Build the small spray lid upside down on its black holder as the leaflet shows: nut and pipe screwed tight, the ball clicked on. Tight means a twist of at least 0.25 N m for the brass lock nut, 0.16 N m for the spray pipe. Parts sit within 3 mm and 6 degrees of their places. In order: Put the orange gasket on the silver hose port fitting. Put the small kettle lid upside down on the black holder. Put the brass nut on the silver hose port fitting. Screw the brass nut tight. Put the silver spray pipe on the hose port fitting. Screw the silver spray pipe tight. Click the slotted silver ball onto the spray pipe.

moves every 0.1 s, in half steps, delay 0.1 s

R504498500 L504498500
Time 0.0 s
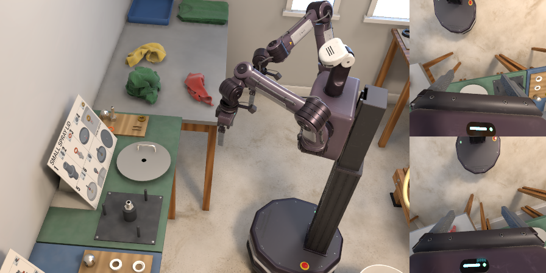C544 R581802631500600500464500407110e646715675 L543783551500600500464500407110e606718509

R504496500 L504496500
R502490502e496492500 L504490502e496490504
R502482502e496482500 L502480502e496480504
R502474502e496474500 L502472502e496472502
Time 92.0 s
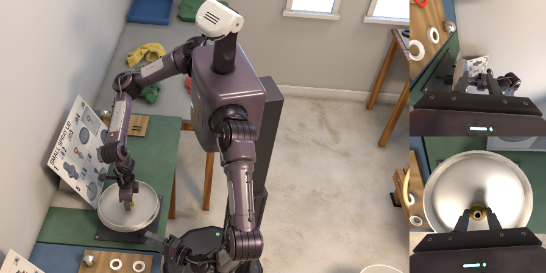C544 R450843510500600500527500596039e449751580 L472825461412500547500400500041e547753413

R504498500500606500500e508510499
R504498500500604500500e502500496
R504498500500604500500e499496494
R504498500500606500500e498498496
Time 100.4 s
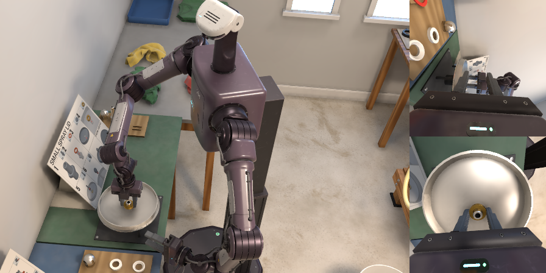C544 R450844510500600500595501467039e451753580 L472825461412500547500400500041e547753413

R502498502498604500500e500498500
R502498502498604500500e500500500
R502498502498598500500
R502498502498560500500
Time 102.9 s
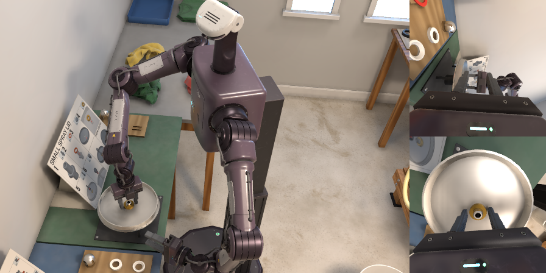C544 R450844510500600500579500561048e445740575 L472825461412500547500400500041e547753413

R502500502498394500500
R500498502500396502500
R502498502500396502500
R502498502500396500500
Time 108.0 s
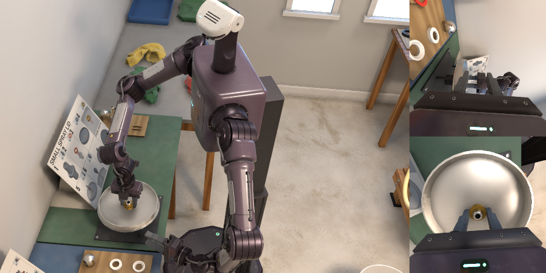C544 R450844510500600501591500459039e451754581 L472825461412500547500400500041e547753413

R502498502498608500500e502504500
R504500502498610500500
R504500502500584500500
R504500502500538500490
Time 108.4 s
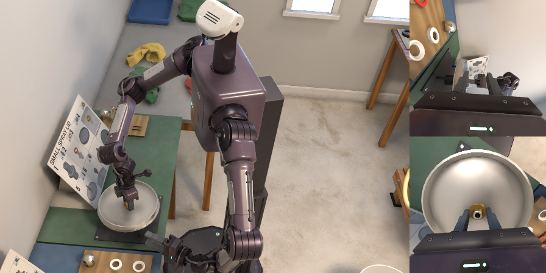C544 R450844510500600500538501407040e453756581 L472825461412500547500400500041e547753413

R504500502498512500490
R504500502498504500490
R502500502500502500490
hold
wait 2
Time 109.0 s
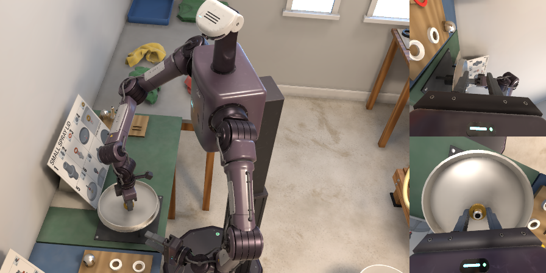C544 R450844510499600500536500407039e453757582 L472825461412500547500400500041e547753413

hold
hold
R502500502500502500515
R502500502500502500509
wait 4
R502488502500494500500e490486495
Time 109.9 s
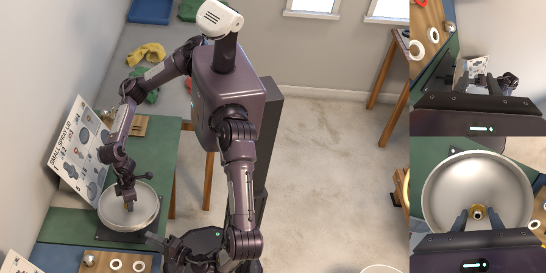C544 R450844510500600500535500406048e453757582 L472825461412500547500400500041e547753413

R502470502500482500500e480468496
R499458506500472500496e472452497
R499454512500466498500e468442501
R495460530500464498500e472448519
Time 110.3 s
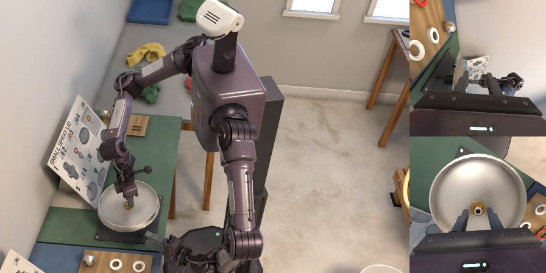C544 R450836511500600500553500415044e447747582 L472825461412500547500400500041e547753413

R491474555500464500500e484464547
R487488579500464500500e492474568
R483496591500464500500
R481498595500464500500
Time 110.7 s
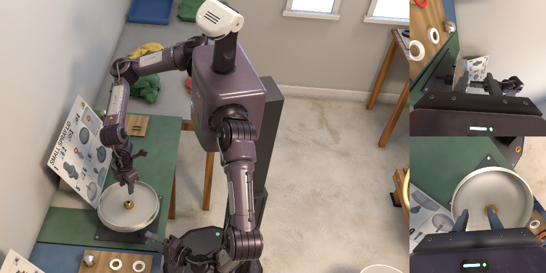C544 R446833529500600500577500436044e445740596 L472825461412500547500400500041e547753413

R477498594500464500500
R477498594500464500500
R479498594500462500500
R481498595500462500500
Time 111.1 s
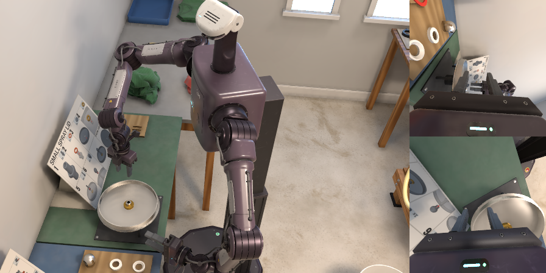C544 R441832547500600500590500457044e449735615 L472825461412500547500400500041e547753413

R481496595500464500500e528468569
R481496595500464500500e530466565
R479496594500462500500
R479498592500462500500
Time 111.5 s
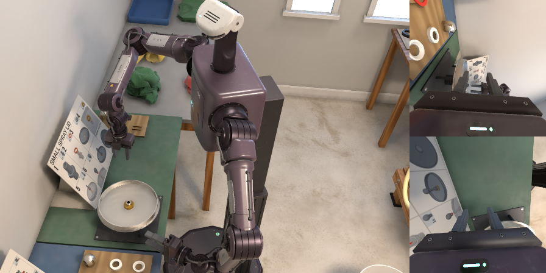C544 R436832571500600500599500489044e456729631 L472825461412500547500400500041e547753413

R477500592500464500500
R477500592500464500500
R477498590500462500500
R479496592502462500500
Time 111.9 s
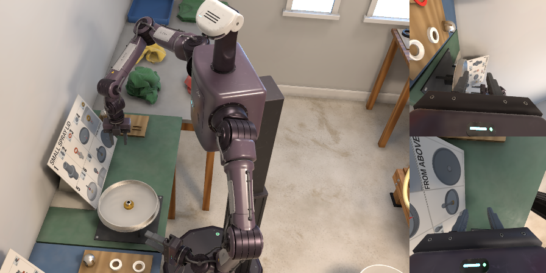C544 R430832591501600500599499517044e466724642 L472825461412500547500400500041e547753413

R481494591500462500500
R481494591500464500500
R481496593500464502500
R479498594500462502500e524482518
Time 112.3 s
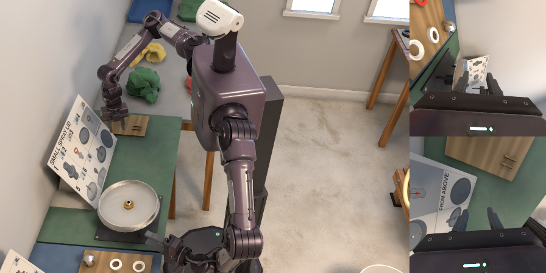C544 R426831612500600500590500544044e474721649 L472825461412500547500400500041e547753413

R479498592500462500500e517486512
R477498590500462500500
R479500592502462500500
R477498592502464500500
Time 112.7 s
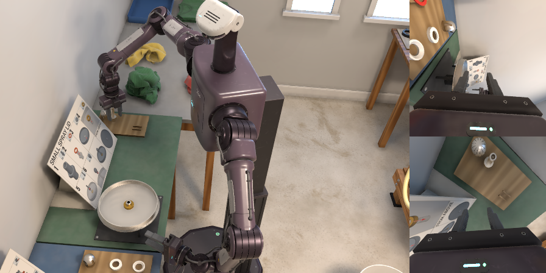C544 R420831633501600500573500568044e478719651 L472825461412500547500400500041e547753413

R478496588500464502500
R480500586500464502500
R482508585500466500500
R488514565500474500500
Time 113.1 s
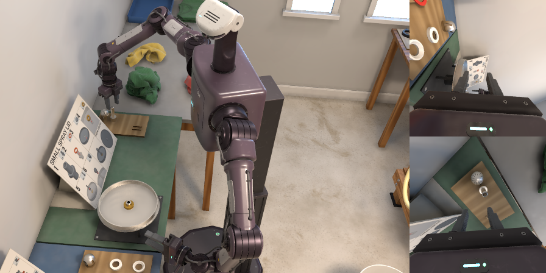C544 R415832650500600499555500584044e477720651 L472825461412500547500400500041e547753413

R495520536502486500500
R499518512502494502500
R502510502
hold
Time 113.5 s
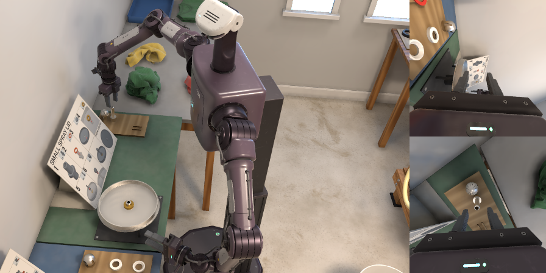C544 R414836655500600500549500587044e475722649 L472825461412500547500400500041e547753413

R502500500500500500500
hold
hold
hold
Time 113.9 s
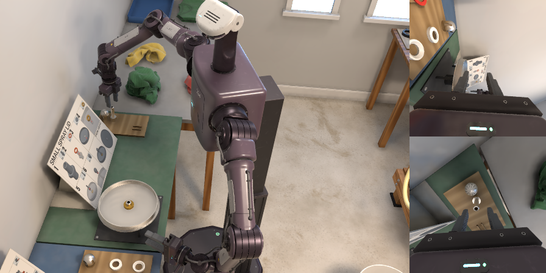C544 R414836655500600500549500587044e474722649 L472825461412500547500400500041e547753413

hold
hold
R503496494
hold
R502498496
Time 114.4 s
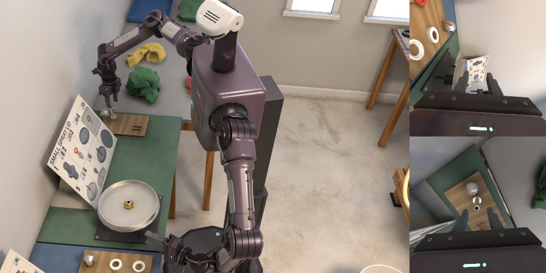C544 R414836655500600500549500587044e474722649 L472825461412500547500400500041e547753413

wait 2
R502500498
R502510500
R500524500
R500538496
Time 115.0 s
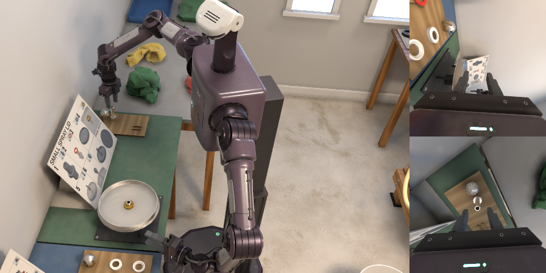C544 R414838655500600500549500587044e473723648 L472825461412500547500400500041e547753413

R500548496502498500500
R502552498
R502550498e474526473
R502548500
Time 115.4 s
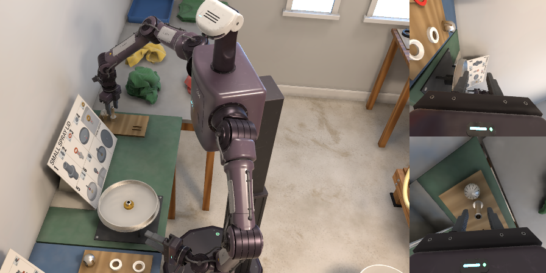C544 R414849654501600500548500588044e468729643 L472825461412500547500400500041e547753413

R500544500
R500534500
R500522500
R502512500
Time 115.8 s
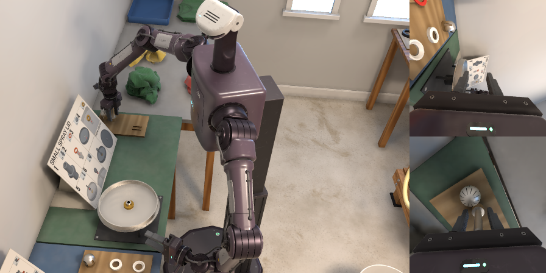C544 R413858654500600500548500588044e465735638 L472825461412500547500400500041e547753413

R504504498
hold
hold
R502498500500500500460
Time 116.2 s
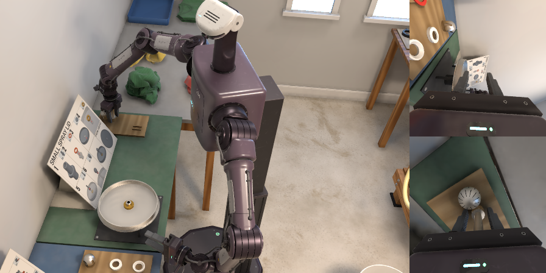C544 R414860654500600500548500588044e465736638 L472825461412500547500400500041e547753413

R502498500500500500460
R502498498500500500460
hold
R502496500500500500462
hold
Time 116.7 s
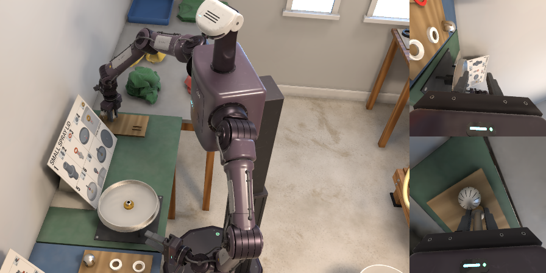C544 R414860654500600500548500588029e465736638 L472825461412500547500400500041e547753413

hold
R502486498
R502472496
R504458498
